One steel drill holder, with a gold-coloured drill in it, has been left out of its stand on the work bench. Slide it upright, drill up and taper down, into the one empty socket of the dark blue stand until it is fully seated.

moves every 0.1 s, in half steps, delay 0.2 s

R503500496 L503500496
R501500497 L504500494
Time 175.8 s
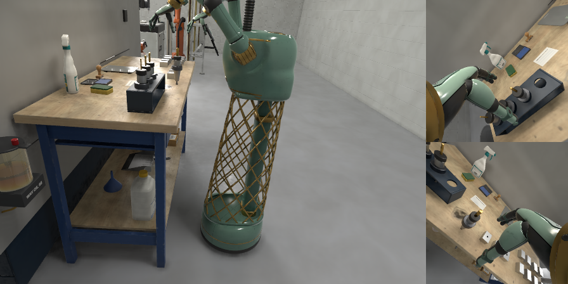C526 R479535675500600500400500499081t513490603i518589604m503590605e525486629 L444529589500600500600500501081t513510603i518411604m503411605e501498546

R498498496500498500500e487504500 L506500489
R492498493500494500500e480504500 L509500481
R488500488500492500500e478504499 L511500471
R482502486500490500500e476506500 L513500461
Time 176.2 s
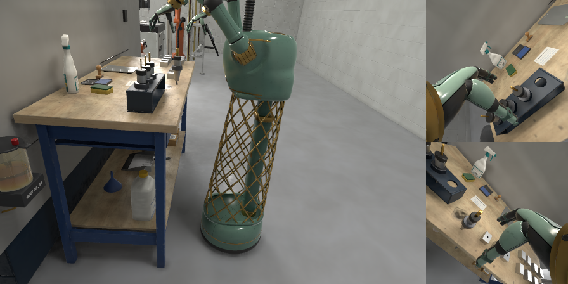C526 R479535675500600500400500498081t513490603i518589604m503590605e525486629 L444529588500600500600500501081t513510603i518411604m503411605e501497545

R477506484501488502500e469510499 L515500453
R474510483501484502500e469510504 L517500448
R472514482500484500500 L517500443
R470520483500482500500 L520500440
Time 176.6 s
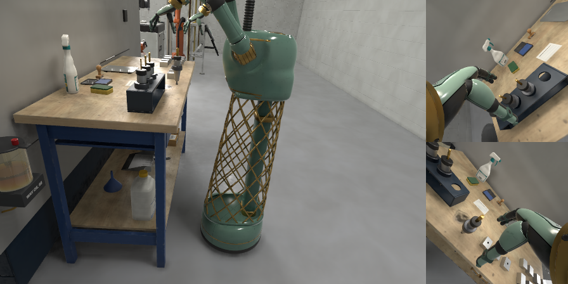C526 R474536672500600500401500489081t513490603i518589604m503590605e520487629 L446529579500600500600500501081t513510603i518411604m503411605e504496537

R468522484501482502500 L521500437
R469524481501482502500 L521500433
R468524480500480500500 L523502432
R468524480500480500500 L523502432
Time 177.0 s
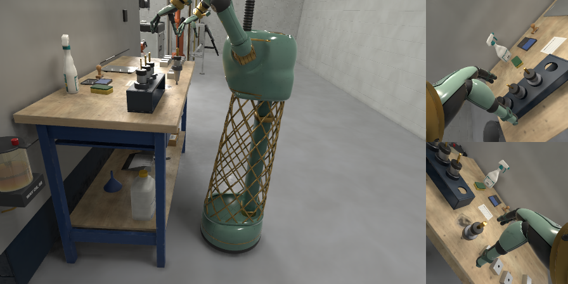C526 R466540669500600500403500476081t513490603i518589604m503590605e515489631 L450529566500600500600500501081t513510603i518411604m503411605e508496525

R468524480499482503500 L524502433
R470522483499484503500 L521500437
R473522486500484500500e471516509 L518500440
R479522488500484500500e471518509 L519500447
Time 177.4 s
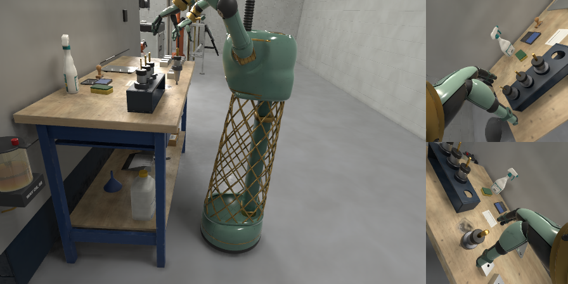C526 R459546665500600500408500462081t513490603i518589604m503590605e511490634 L454529551500600500600500501081t513510603i518411604m503411605e514500512

R482522491501486502500 L520500453
R489518496501490502500 L516498459e506522475
R495516498500492500500 L512498464e501522479
R498512501 L510500473
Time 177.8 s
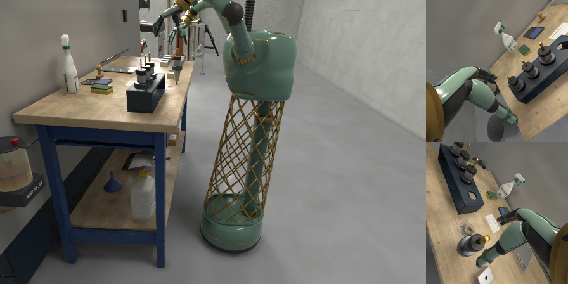C526 R453551662500600500413500452081t513490603i518589604m503590605e506493636 L458529540500600500600500501081t513510603i518411604m503411605e519505504

R501508502 L508500483
L505500491
L504500498
hold
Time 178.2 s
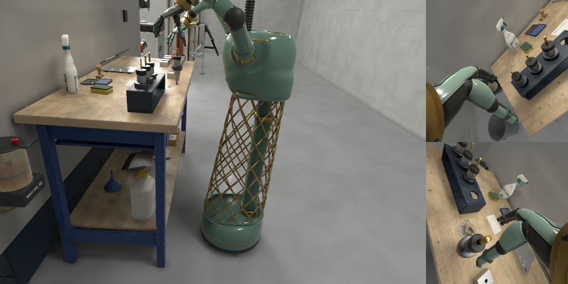C526 R453553662501600500414501449081t513490603i518589604m503590605e505494637 L459529534500600500600500501081t513510603i518411604m503411605e521508500

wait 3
R504500500 L505500502
hold
R504500500
hold
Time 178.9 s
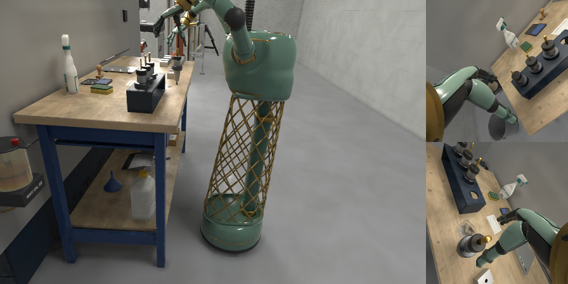C526 R453553662500600500414501449081t513490603i518589604m503590605e505494637 L460529534500600500600500501081t513510603i518411604m503411605e521508500

hold
R503504501t500504501i500495501m500495500
R503508501t500512501i500488501m500488500
R503514501t500511501i500488501m500488500
R504520500t500506500i500495500m500495500
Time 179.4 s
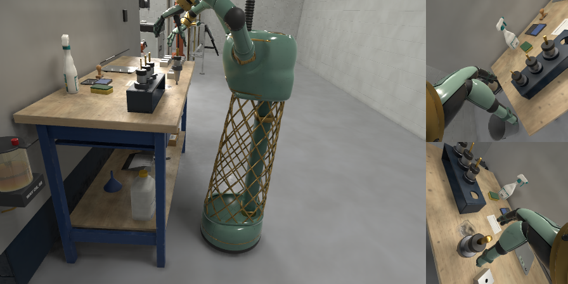C526 R453553662500600500414501450081t513491604i518586605m503587605e505494637 L460529534500600500600500501081t513510603i518411604m503411605e521508500

R504524500t500504500i500497500m500496500
R503526501t500504500i500497500m500498500
R503530501t500515500i500490500m500494499
R503532501t500505500i500498500m500498500
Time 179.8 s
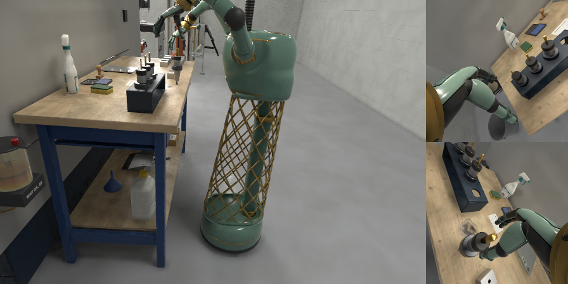C526 R453558662501600500414501449064t513501605i518577606m503578605e504495637 L460529534500600500600500501081t513510603i518411604m503411605e521508500

R503530501t500498500i500502500
R503528501
R503526501e484512503
R503520501e486512502
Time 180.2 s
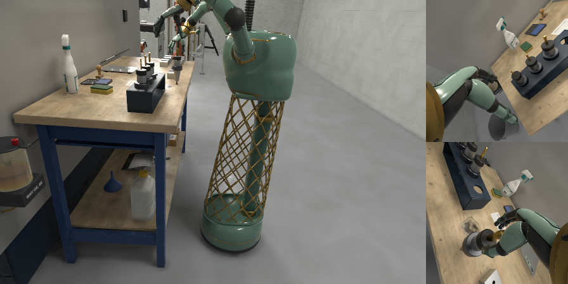C526 R453565662500600500414501449055t513507605i518574606m503575605e502496639 L460529534500600500600500501081t513510603i518411604m503411605e521508500

R504516500e491510504
R504512500e493508503
Re493506503
hold
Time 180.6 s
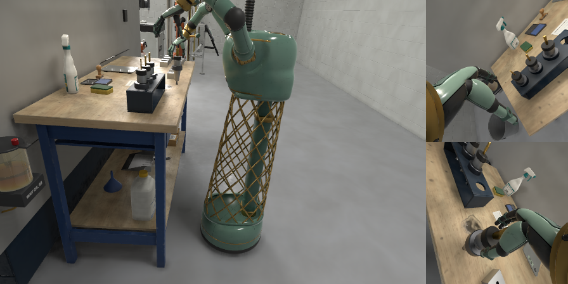C526 R453569662500600500414501449059t513503605i518575606m503575605e501498640 L460529534500600500600500501081t513510603i518411604m503411605e521508500

R503500501
hold
Rt500503500i500497500m500496500
R501504502t500504500i500496500m500495500
R500506504m500495500
R502506504t500504500i500496500m500495500
Rt500504500i500496500m500495500
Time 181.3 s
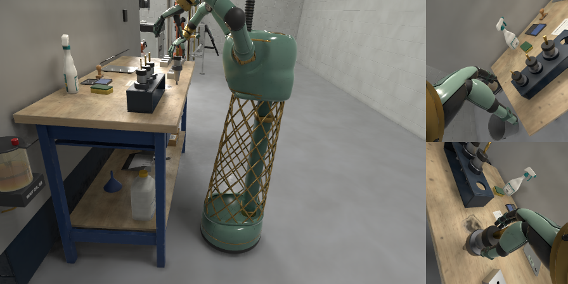C526 R453570662501600500414501450055t513505605i518573606m504573605e500498640 L460529534500600500600500501081t513510603i518411604m503411605e521508500

R503500501t500504500i500496500m500495500
Rt500504500i500496500m500495500
Rt500504500i500495500m500495500
Rt500504500i500495500m500498500
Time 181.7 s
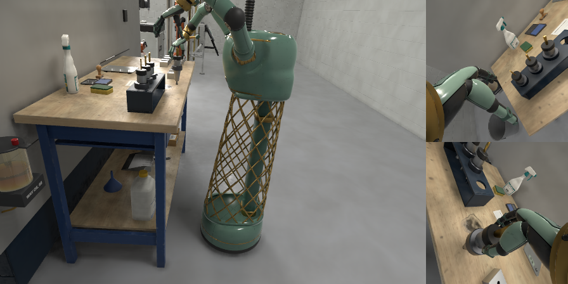C526 R453570663501600500414501449046t513509605i518569606m504567605e500498641 L460529534500600500600500501081t513510603i518411604m503411605e521508500

Rt500499500i500495500m500501500
Rt500507499i500496499m500497499
Rt501520496i500488497m500493498
Rt503533491i499481495m500489497
Rt503534490i499479495m500488497
Rt503534489i499477494m500487496
hold
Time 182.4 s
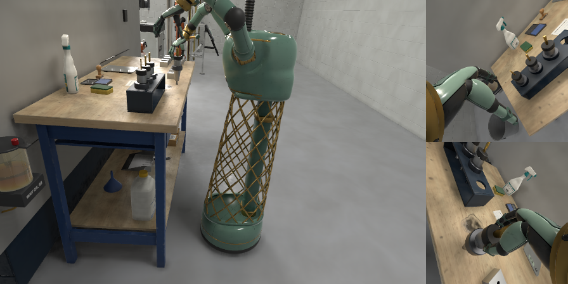C526 R453570663501600500414501449038t513513604i518564605m503563605e500498641 L460529534500600500600500501081t513510603i518411604m503411605e521508500

hold
R503496501
R503494501
R502490499
R504488498
R505484497
R507484497
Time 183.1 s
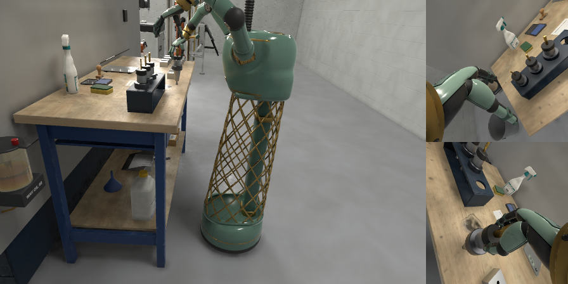C526 R452570663501600500414501449038t513513604i518564605m503563605e500498641 L459529535500600500600500501081t513510603i518411604m503411605e521508500

hold
R505490496
R503486496
hold
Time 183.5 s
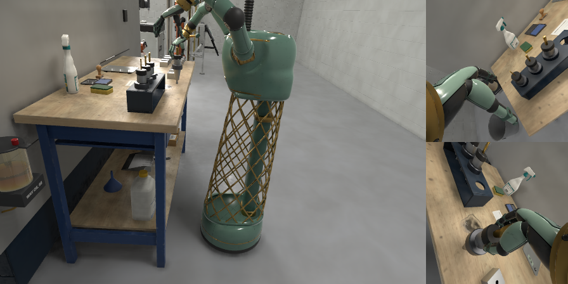C526 R453569663501600500414501449038t513513604i518564605m503563605e501497640 L459529535500600500600500501081t513510603i518411604m503411605e521509500

hold
hold
hold
R505492496
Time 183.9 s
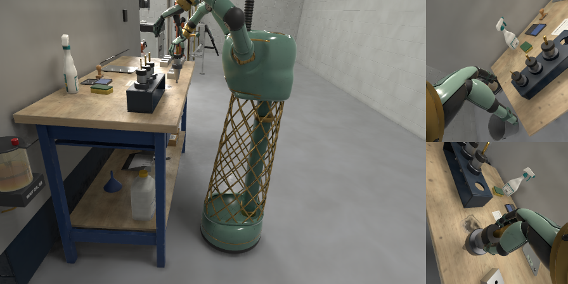C526 R453568663501600500414501449038t513513604i518564605m503563605e501497640 L459529535500600500600500501081t513510603i518411604m503411605e521508500

R506492495
hold
hold
hold
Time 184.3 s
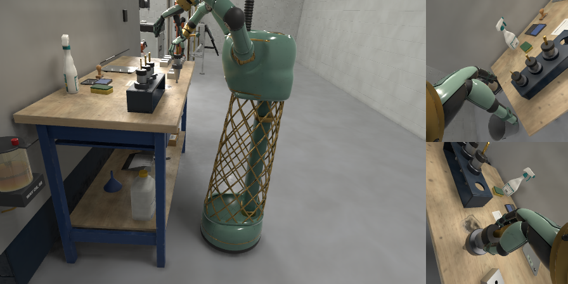C526 R453568663501600500414501450038t513513604i518564605m503563605e501497640 L459529535500600500600500501081t513510603i518411604m503411605e521508500

R503490496
R505486497
R505480497
R505476497
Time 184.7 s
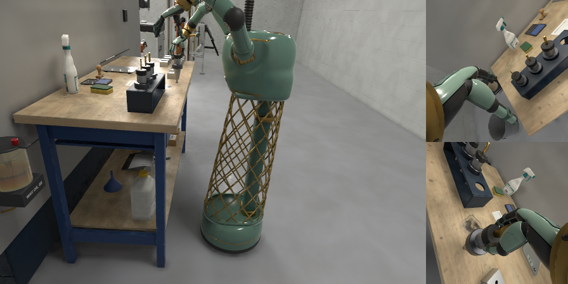C526 R453568662501600500414501449038t513513604i518564605m503563605e501497640 L459529535500600500600500501081t513510603i518411604m503411605e521508500

R505470496
R503466496
R503462496
R503462496e497502493
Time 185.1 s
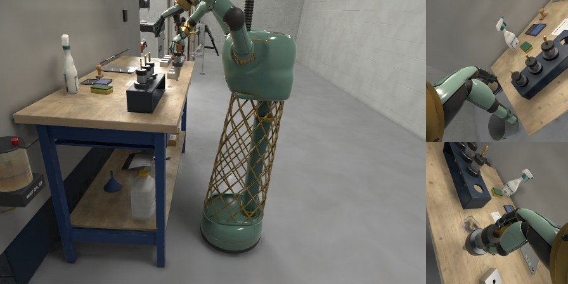C526 R453564663501600500414501450038t513513604i518564605m503563605e503496639 L459529535500600500600500501081t513510603i518411604m503411605e521508500

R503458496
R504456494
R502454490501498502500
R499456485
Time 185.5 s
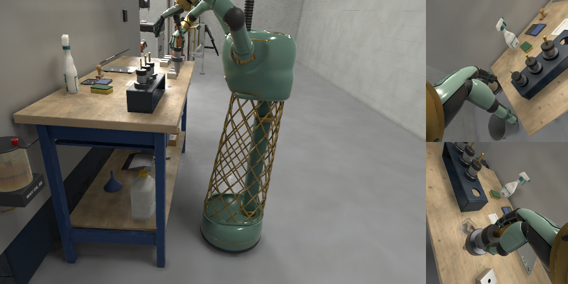C526 R453557662501600500414501449038t513513604i518564605m503563605e504494637 L459529535500600500600500501081t513510603i518411604m503411605e521508500

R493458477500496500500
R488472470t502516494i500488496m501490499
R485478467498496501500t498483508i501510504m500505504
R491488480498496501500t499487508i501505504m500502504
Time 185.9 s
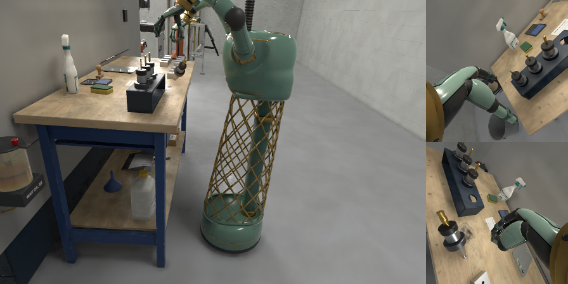C526 R452547659500600501415500448000t514540597i517547601m503551601e507493635 L460529534500600500600500501081t513510603i518411604m503411605e521508500

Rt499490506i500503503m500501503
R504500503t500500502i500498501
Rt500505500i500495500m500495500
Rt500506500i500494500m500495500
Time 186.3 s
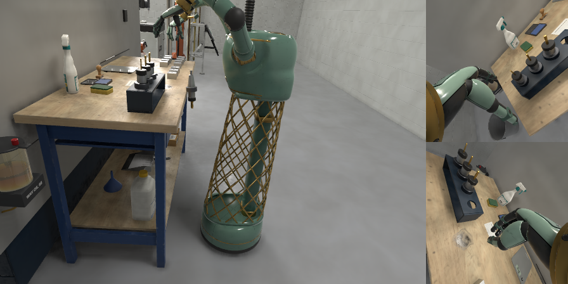C526 R449544654500600500416500446011t513529604i518552605m504552605e507493633 L459529534500600500600500501081t513510603i518411604m503411605e521508500

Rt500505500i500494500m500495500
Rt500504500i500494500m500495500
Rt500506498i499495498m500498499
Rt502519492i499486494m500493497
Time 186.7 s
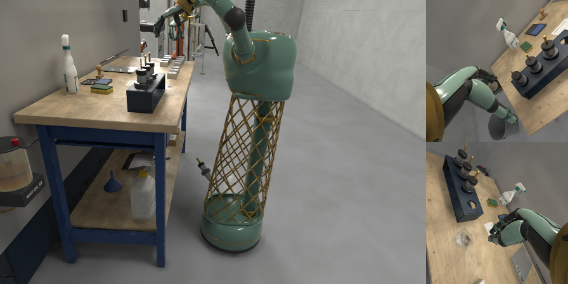C526 R450544655500600500416500446000t513534605i518546606m504546605e507493633 L460529534500600500600500501081t513510603i518411604m503411605e521508500

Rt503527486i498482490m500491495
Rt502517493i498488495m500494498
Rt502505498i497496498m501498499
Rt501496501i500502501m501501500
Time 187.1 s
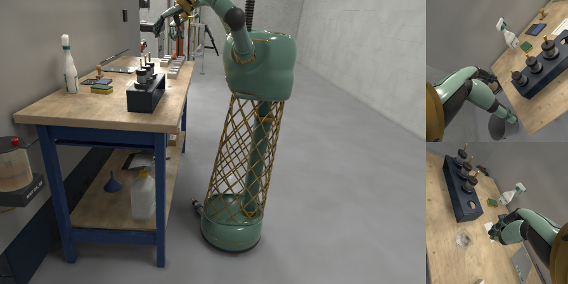C526 R450544655500600500416500446000t512541603i520540604m503542604e507493633 L459529534500600500600500501081t513510603i518411604m503411605e521508500

Rt501496501m500501500
R504500505500502500500t500487503i501510503m499510503 L504502500
R508502507500504500500t499465504i503528504m499525505 L507502497500498500500
R512504512500508500500t499454502i502544500m498543502 L509504491
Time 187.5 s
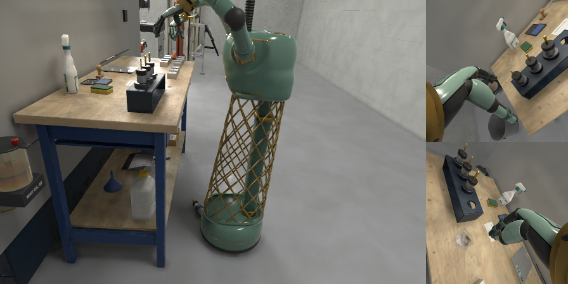C526 R450544655500600500416500446000t511542602i519541605m503543604e507493633 L460529534500600500600500501081t513510603i518411604m503411605e521508500

R517504516500510500500t501457498i501538497m501534499 L514506487500496500500
R522504523500514500500t501472496i498525495 L517506481500494500500e500520487
R527506529500518500500t501486497m502511497 L520508477500494500500
R531508534500522500500t501495499i498504499 L523512474500492500500
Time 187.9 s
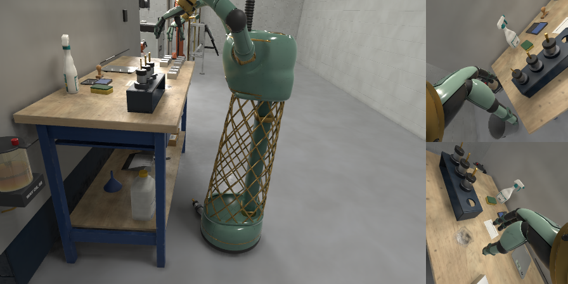C526 R452544657500600500413500451064t511502606i521579607m501579608e508492633 L461530532500600500600500503081t513510603i518411604m503411605e522510498

R535510537500524500500 L527514472500492500500
R538512539500526500500i499499500 L528514469498492501500e509532481
R542512542500528500500 L529516467497490499500
R544514546502530499500 L529518462499488498500
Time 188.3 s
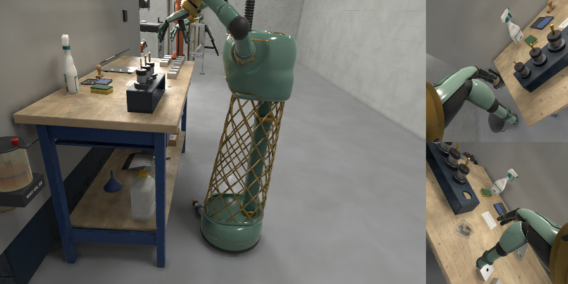C526 R458546664500600500406499465081t512489603i519590604m503589606e511491633 L465533526500600501600500508081t513510603i518411604m503411605e525516494

R545514548502532499500e503500501 L530518461500488500500
R545512549500534500500e502500504 L535518461500488500500
R548514550499534498500e501500506 L537518461499488498500
R549514552501534497500e489504505 L539520460499488498500
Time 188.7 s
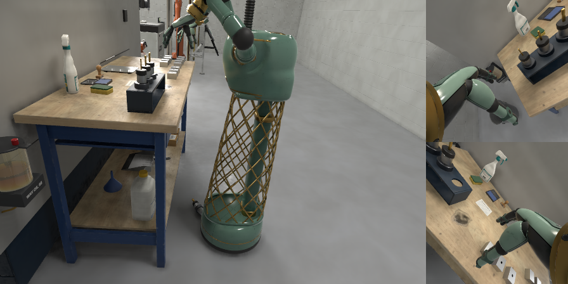C526 R467549674499600500401499487081t512489603i518586605m503590605e514489634 L472537518500600500599500516081t513510603i518411604m503411605e529524490

R548514550502536499500e484506503 L537520461499488498500
R548514550502536499500e491504509 L534522460499488498500
R548514550502536499500e496504515 L534522460497486499500
R547512549500536500500e496500506 L537520461497486499500e523538498
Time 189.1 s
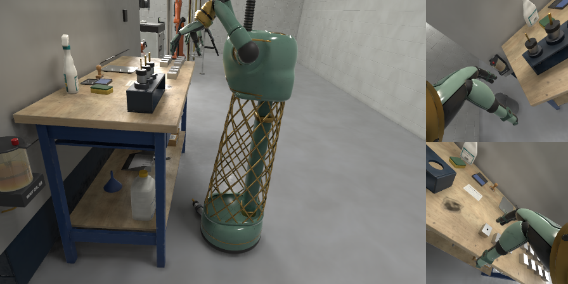C526 R477552684499600500401499514081t512489603i518585605m503590605e513489636 L479541508500600501597500525081t513510603i518411604m503411605e534534487

R548514546499534498500 L536518463500488500500
R547516544499534498500 L534518464499488498500
R545516543502534499500 L532516465497488499500
R543514539502532499500 L529516468498488501500e529520504
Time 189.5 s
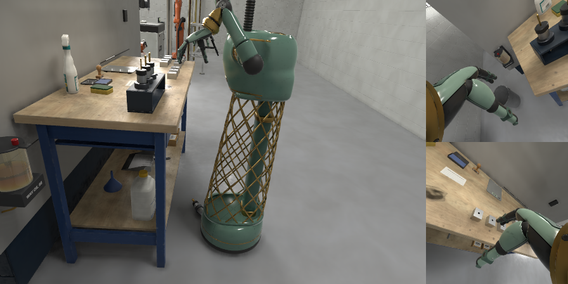C526 R487555695500600500408500540081t512489603i518585605m503590605e513490639 L487546499500600501594500535081t513510603i518411604m503411605e539543486

R542512533500530500500 L528518471500490500500e536518505
R540512530500526500500 L528516476499490498500
R536512525502524499500 L526514481499490498500
R531510519502522499500 L523512487500492500500
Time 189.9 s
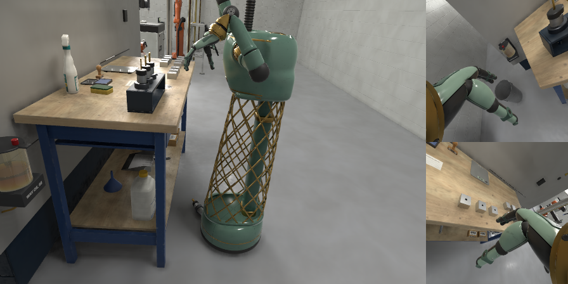C526 R497558703500600500421500561081t512489603i518585605m503590605e513490644 L493550491500600500590500543081t513510603i518411604m503411605e546549487

R528510513499520498500 L520510491498494501500e520510506
R524508509500518500500 L517508494498494501500e520504506
R518506505500514500500 L513508500e513502505
R514504502500508500500 L510506502500498500500e511498504
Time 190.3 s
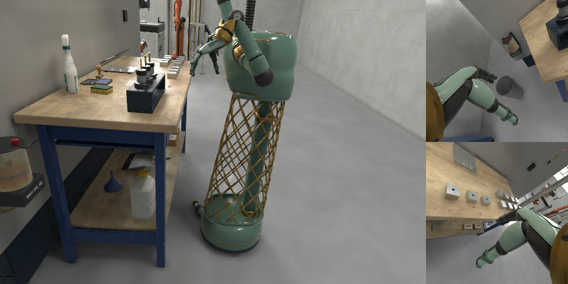C526 R504560707500600500433500574081t512489603i518585605m503590605e513490646 L498553487500600500588500548081t513510603i518411604m503411605e550552489

R510502502500506500500 L507504501500498500500e508496503
L505500502500498500500
L504500503
hold
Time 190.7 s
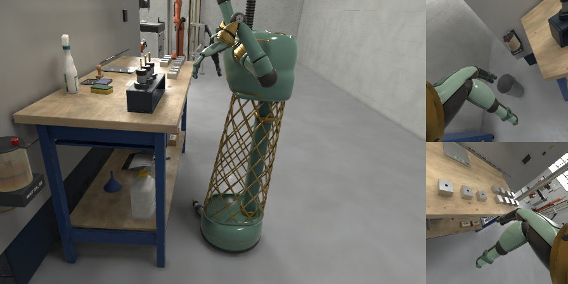C526 R506561707500600500439499579081t512489603i518585605m503590605e513490646 L500554487500600500586500551081t513510603i518411604m503411605e553553489

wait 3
R502502504
R501502506
hold
R502502504
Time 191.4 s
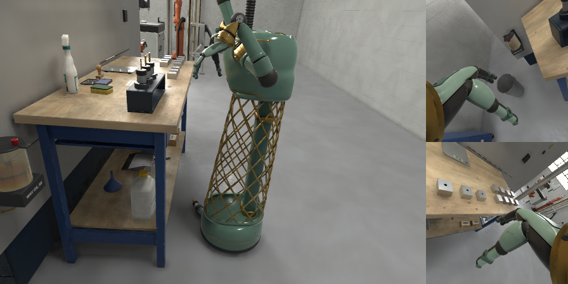C526 R506561707500600500439500579081t512489603i518585605m503590605e513490646 L500554487500600500586500551081t513510603i518411604m503411605e553553489

hold
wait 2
R503504501e495506498 L503504501
R503512501e495514498 L503510501e500508500
R501518502e497518499 L501516502e500514500
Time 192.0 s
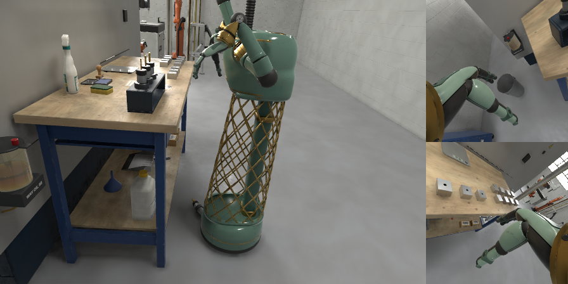C526 R506561708500600500439500579081t512489603i518585605m503590605e513490646 L500554487500600500586500551081t513510603i518411604m503411605e553553489

R501524502e500522500 L501522502e497522499
R503530501e500530500 L504528503e497528499
R503536501e499536498 L504534503e500534500
R504540503e500540500 L503540501e500538500
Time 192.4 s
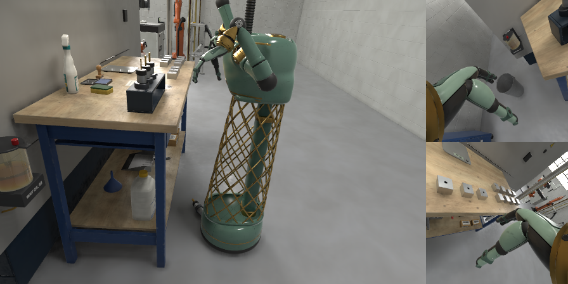C526 R506565708500600500439500579081t512489603i518585605m503590605e512494646 L500559487500600500586500551081t513510603i518411604m503411605e553556489

R504546503e501542502 L503546501e503544501
R501552502e500542504 L503550501e504546503
R501550502e500540504 L501546502e503544501
R503544501e501540502 L501542502e501540502
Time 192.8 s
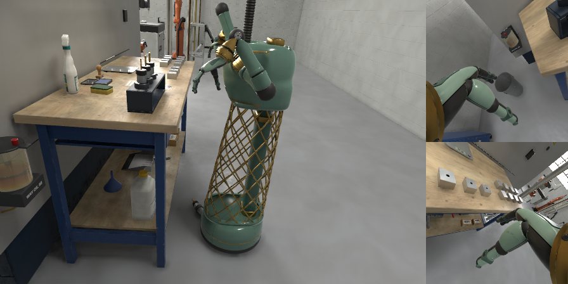C526 R506575708500600500439500579081t512489603i518585605m503590605e513503646 L500568487500600500586500551081t513510603i518411604m503411605e554565490

R503540501e500540500 L504540503e500540500
R503540501e500540500 L503538501e500538500
R503542501e500540500 L503540501e500538500
R501540502e499540498 L503538501e497538499
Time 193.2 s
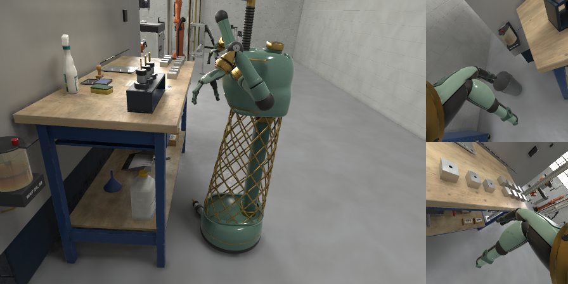C526 R506585708500600500439500579081t512489603i518585605m503590605e513512647 L500578487500600500586500551081t513510603i518411604m503411605e555575490

R501540502e499540498 L501538502e497538499
R503542501e500540500 L501540502e500540500
R503542501e500540500 L503540501e500540500
R503538501e499540498 L503538501e497538499
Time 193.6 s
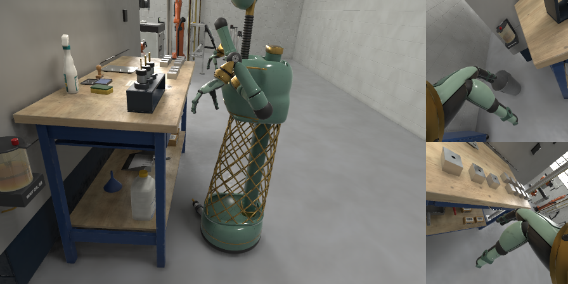C526 R506594708500600501439500579081t512489603i518585605m503590605e513520647 L500587487500600500586500551081t513510603i518411604m503411605e554584490

R501538502e499540498 L503538501e497538499
R501542502e498542501 L501540502e500540500
R503542501e498542501 L501540502e500540500
R503540501e500540500 L504540503e500540500
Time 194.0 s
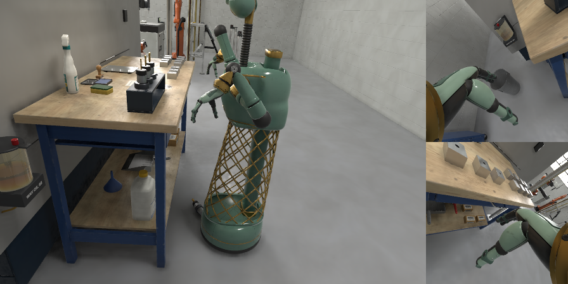C526 R506602708500600501439500579081t512489603i518585605m503590605e513529647 L500596487500600500586500551081t513510603i518411604m503411605e554593490

R503540501e500540500 L504538503e500538500
R501540502e500540500 L503538501e497538499
R501540502e500540500 L501538502e497538499
R503540501e500540500 L501538502e497538499
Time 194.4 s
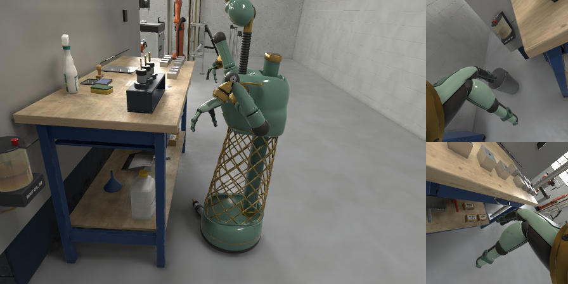C526 R506611708500600500439500579081t512489603i518585605m503590605e513538647 L500604487500600500586500551081t513510603i518411604m503411605e555601490

R503542501e500540500 L503542501e500540500
R501542502e500542500 L503542501e500540500
R501544502e498542501 L501542502e500540500
R503542501e498540501 L501540502e499538498
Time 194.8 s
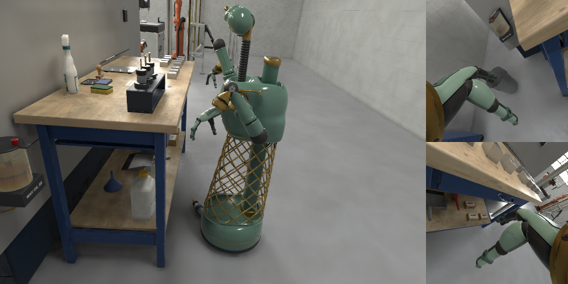C526 R506620708500600500439500579081t512489603i518585605m503590605e513547647 L500613487500600500586500551081t513510603i518411604m503411605e554610490

R503538501e500540500 L503538501e497538499
R501540502e500540500 L503538501e499540498
R501542502e500540500 L503540501e500540500
R503540501e500540500 L501538502e499538498
